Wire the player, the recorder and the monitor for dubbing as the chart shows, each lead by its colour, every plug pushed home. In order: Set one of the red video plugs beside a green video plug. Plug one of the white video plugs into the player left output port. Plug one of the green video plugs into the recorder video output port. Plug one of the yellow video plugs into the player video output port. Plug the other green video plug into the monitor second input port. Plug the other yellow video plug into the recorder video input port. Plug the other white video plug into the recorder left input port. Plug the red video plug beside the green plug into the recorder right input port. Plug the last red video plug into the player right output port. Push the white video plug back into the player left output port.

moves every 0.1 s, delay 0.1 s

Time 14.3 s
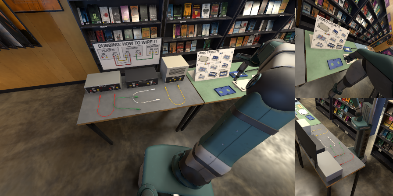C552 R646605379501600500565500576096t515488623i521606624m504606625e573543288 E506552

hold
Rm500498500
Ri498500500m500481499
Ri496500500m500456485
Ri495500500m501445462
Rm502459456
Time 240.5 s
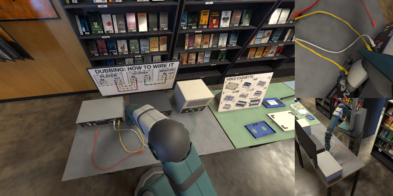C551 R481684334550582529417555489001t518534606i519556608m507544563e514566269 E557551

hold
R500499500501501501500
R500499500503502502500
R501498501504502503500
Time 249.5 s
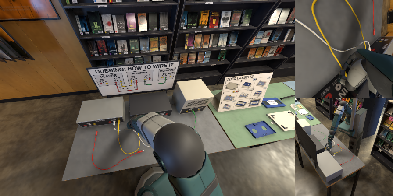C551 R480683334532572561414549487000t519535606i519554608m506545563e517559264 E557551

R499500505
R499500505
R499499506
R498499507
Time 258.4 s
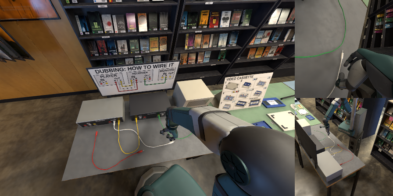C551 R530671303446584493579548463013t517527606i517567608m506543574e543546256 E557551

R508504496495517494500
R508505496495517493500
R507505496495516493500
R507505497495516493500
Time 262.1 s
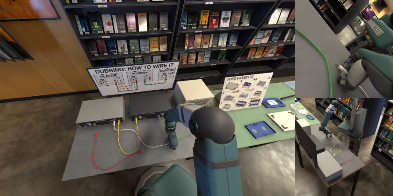C551 R542692297490599497525499403002t517533607i519557608m506543574e542565278 E557551

Rt501502498i501497497m500500497
R500501500
Rt500504499i500496499m500500497
Rt500503499m500500497
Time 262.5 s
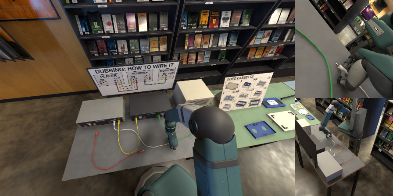C551 R542692297490599497525499403001t518534606i519556607m506543572e542565278 E557551

Rm500500497
Rm500500497
Rm500500497
hold
R500500500i501496497m500500497
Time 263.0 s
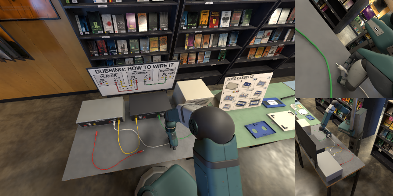C551 R542692297490599497525499403001t518534606i519556608m506544568e542565278 E557551

R500496500t500504498i501495497m500500497
R500492500
R500489499m500501498
R500489500
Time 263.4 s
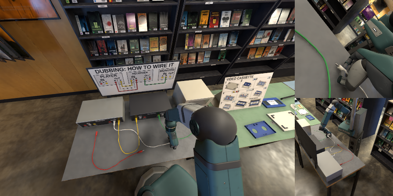C551 R542690297490599497525499403001t518534606i519556608m506544564e542564277 E557551

R500489500501500500500
R500489501502499501500
R500490502504498503500
R500491503505496503500
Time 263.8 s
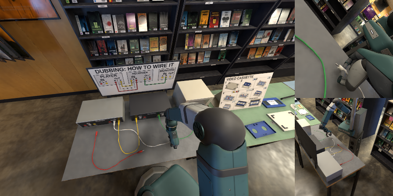C551 R542686297490599498525501403001t518534606i519556608m506545563e543561274 E557551

R500491504506496504500
R499492505506496504500
R499492506507495504500
R498493505507495504500
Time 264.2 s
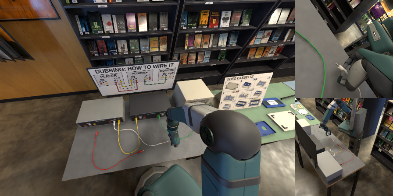C551 R542682300484598506531511406001t518534606i519556608m506545563e543556270 E557551

R499493505507495504500
R499493506507494504500
R499493506507493504500
R498493507508493504500
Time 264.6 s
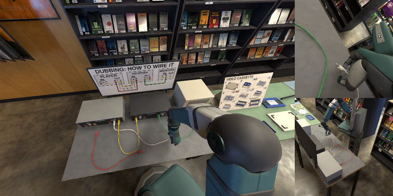C551 R541679303477596515538523410001t518534606i519556608m506545563e544552265 E557551

R497493506508492504500
R497492507508491504500
R497492509507491504500
R496493510507490504500
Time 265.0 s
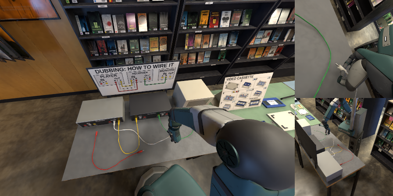C551 R540676305471593521545533417001t518534606i519556608m506545563e545549260 E557551

R495493511507489504500
R494493510508488504500
R493494511508488503500
R493494511507487503500
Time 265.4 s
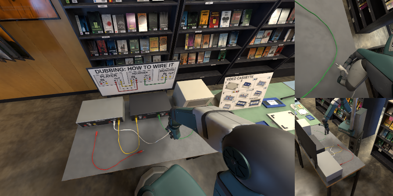C551 R537673310461588526556545431001t518534606i519556608m506545563e545547257 E557551

R492494511507487503500
R492494512507486503500
R491494511507486503500
R491494512507485502500
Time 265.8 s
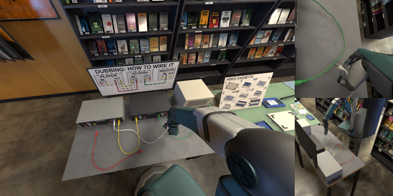C551 R533671315452584526566554447001t518534606i519556608m506545563e544545255 E557551

R491495512507485502500
R490496511506484502500
R489497511506484501500
R489497510506484501500
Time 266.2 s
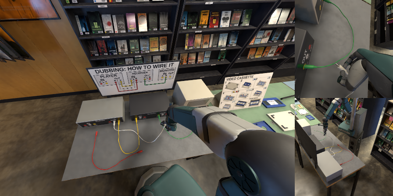C551 R529669320445581521574559468001t518534606i519556608m506545563e544545254 E557551

R488498509505484501500
R488499508504483500500
R488500508503483500500
R488500507502483500500
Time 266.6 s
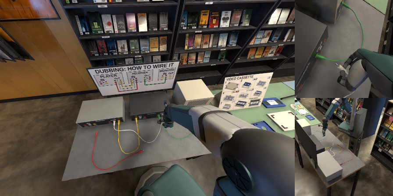C551 R524668323440579513578561490001t518534606i519556608m506545563e543546255 E557551

R487501506502484500500
R487502505502484500500
R487503505503484500500
R488503505502484500500
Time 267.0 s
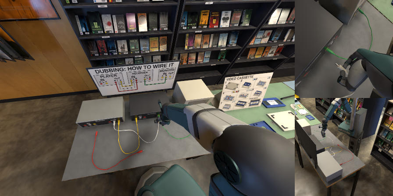C551 R518669325439579501579561510001t518534606i519556608m506545563e541547257 E557551

R488504504502485499500
R487504504502485499500
R486503504502485499500
R485504504501486499500
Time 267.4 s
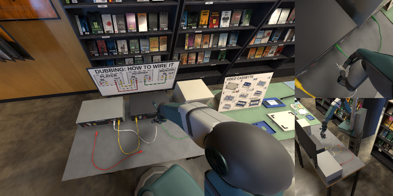C551 R513670327441580490575559529001t518534606i519556608m506545563e539549259 E557551

R483505503501487500500
R480506502501488500500
R480507501501492500500
R481507501
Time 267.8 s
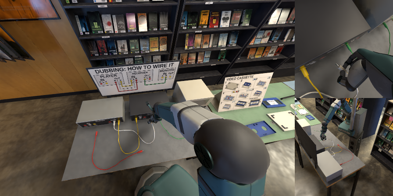C551 R506673327444581480569558542001t518534606i519556608m506545563e536551262 E557551

R482508500
R483508500500502501500
R484508500500504501500
R486509499500506501500
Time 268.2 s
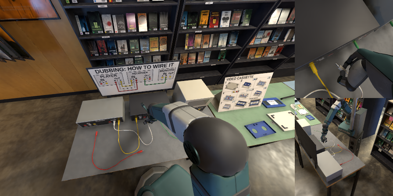C551 R499676328444580480569559542001t518534606i519556608m506545563e532554264 E557551

R487509499500507501500
R488509501500507501500
R489508501499508501500
R490508501499508501500
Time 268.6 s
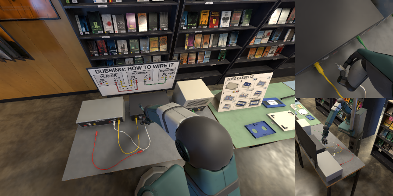C551 R494680328441579485572560536001t517534606i519556608m506545563e528556266 E557551

R492506502498508500500
R493506502498507500500
R494505503497507500500
R496504502497507499500
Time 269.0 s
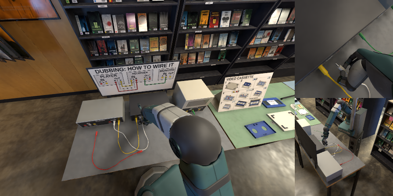C551 R490682329439579490575561526001t517534606i519556608m506545563e526559268 E557551

R497503502497506499500
R497503503497506499500
R497503503497506499500
R497503503497506499500
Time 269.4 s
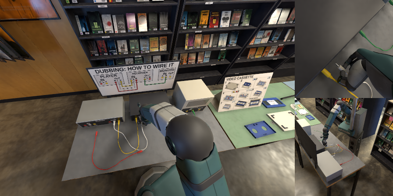C551 R489684330440579492578561516001t517534606i519556608m506545563e524561270 E557551

hold
hold
hold
R500501501
R500501502
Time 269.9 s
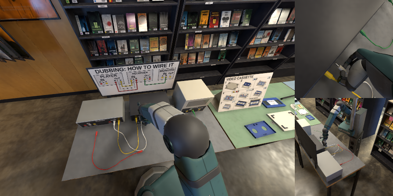C551 R488684331440580493579560512001t517534606i519556608m506545563e523563271 E557551

R500501503500501500500
R499500503
R499500504500502500500
R499499504
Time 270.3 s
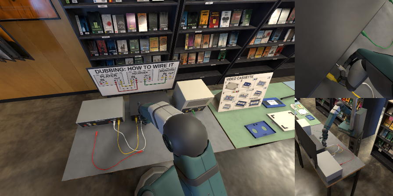C551 R488685332440580493579560511001t517534606i519556608m506545563e523563271 E557551

R500499503
R500499502
R500500501
hold
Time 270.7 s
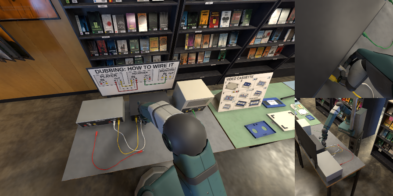C551 R488685333440580494579560510001t517534606i519556608m506545563e523564272 E557551

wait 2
R500499500
hold
R500499501
hold
R499499502
hold
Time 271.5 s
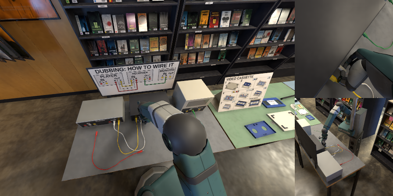C551 R487684334440580494579560510001t517534606i519556608m506545563e523564272 E557551

R500500502
R500500502
hold
R500500501
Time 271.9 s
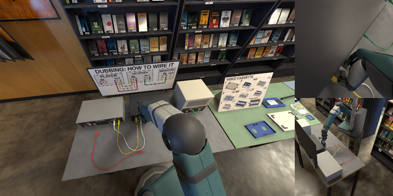C551 R487684335440580494579560510001t517534606i519556608m506545563e523565272 E557551

R500500501
hold
hold
R501499501501501500500t500505498i501494497
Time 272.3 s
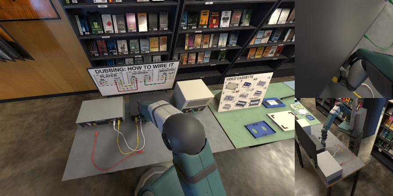C551 R487684335440580494579560510001t517534606i519556608m506545563e523565272 E557551

Rt500506497i501493496
R500499501t501506497
R500499501501500500500t501507497i501492496
R500499501501501501500i502492496
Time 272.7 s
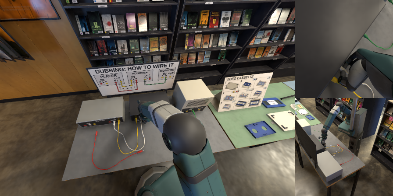C551 R487684335440579495579561509001t516535606i519556608m506545563e523565272 E557551

R501498501501501501500
R500498501503501501500
R499498502504502502500
R499499502505503503500
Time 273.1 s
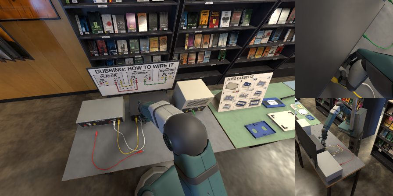C551 R488684335439579498578561510000t516535606i520556608m506545563e523564272 E557551

R500499502506504503500
R500499502506504503500
R499499502506504503500
R499499502506504504500
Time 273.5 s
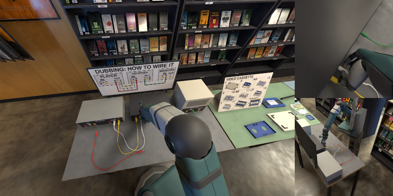C551 R487684336436576507577563511000t516535606i520556608m506545563e524562270 E557551

R499500502506505504500
R499500502505505504500
R499500502505504503500
R499500502504503503500
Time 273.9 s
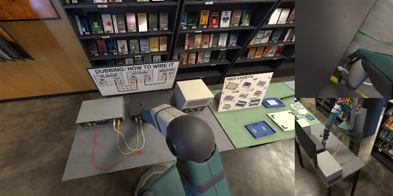C551 R487684337433573516574566511000t516535606i520556608m506545563e524560269 E557551

R499500502504503503500t503506497
R499499503503503503500
R499499503503503502500
R499500503502503502500
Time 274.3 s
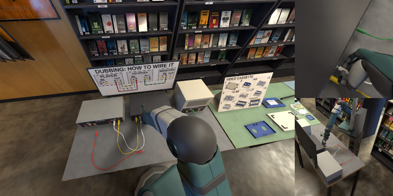C551 R487683338431569524572569511000t517535606i520556608m506545563e524560268 E557551

R500500503502502502500
hold
hold
hold
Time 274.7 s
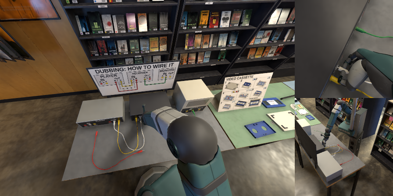C551 R487683338431566528571570511000t517535606i520556608m506545563e525560268 E557551

hold
hold
R499500503
hold
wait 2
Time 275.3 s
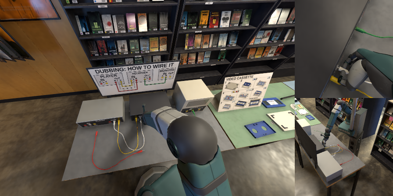C551 R487683338431566528571570511000t517535606i520556608m506545563e525560268 E557551

Rt501503499i500496498
R500500501t501500500i500499500
Rt500498500i500502500
R499500499t500495500i500504500
hold
Ri500503500
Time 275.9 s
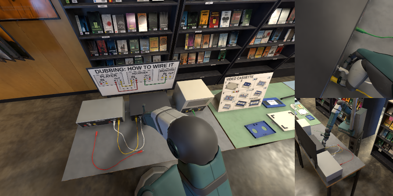C551 R487683338430566528571570511005t517531606i520558608m506545563e525559268 E557551

R500500498500501501500t500501500i499503500m500499505
R501501497501501501500t501502500m500500506
R501501495502502502500m500500506
R501500493502502502500m500500506
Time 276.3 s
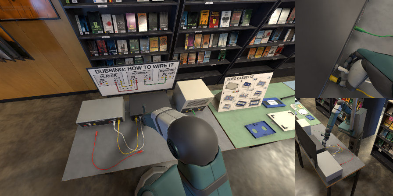C551 R487683337430566529570570510007t517531606i519562608m506544567e525559267 E557551

R501500492503503503500i499500499m500499505
R502500492503503503500
R501500492502503503500
R500500493502503502500
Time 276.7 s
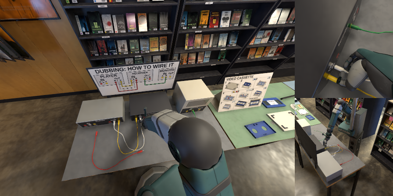C551 R487683334429561535568573510006t518532606i518562608m506543574e525558266 E557551

R500501494502502502500
R501501496
R501500497501501501500
R501500499
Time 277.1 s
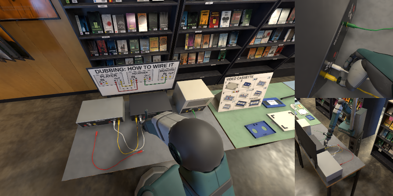C551 R487684332428559537566574510006t518532606i518562608m506543574e525557265 E557551

hold
hold
hold
R499499501t500505500i501495500
R499498502
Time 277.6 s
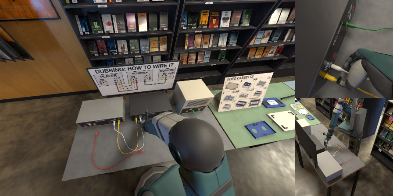C551 R488684332428558538566574510006t518532606i518562608m506543574e525557265 E557551

hold
Ri500495500
Ri500495500
R499500500t500501500i500495500
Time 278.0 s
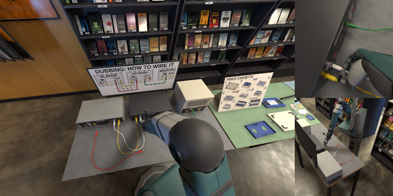C551 R487683333428558538566574510000t518537606i519556608m506543574e525557265 E557551

Rt500498500i500499500
Rt501502499i501497498m500500499
Rt501503498i501496497m500500497
hold
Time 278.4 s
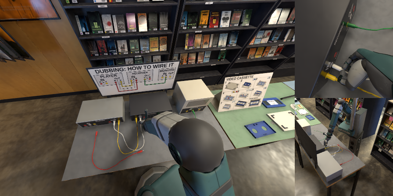C551 R487683333428558538566574510000t518536606i519553608m506543573e525557265 E557551

Rt500504498m500500497
R500500501i501496498m500500497
R500500502t500503499i500497499m500500497
R500500503t500502499m500500497
R500500504t500503499m500500497
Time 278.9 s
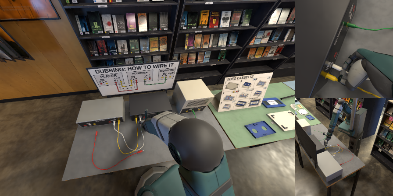C551 R487683333428558538566574510000t518536606i519554608m507543569e525557265 E557551

R499500504t501504498i501496498
R499500505500500500500t501505498i501495498m500501498
R499500506i501495497m500501498
R499499507t501506497i501494497m500501498
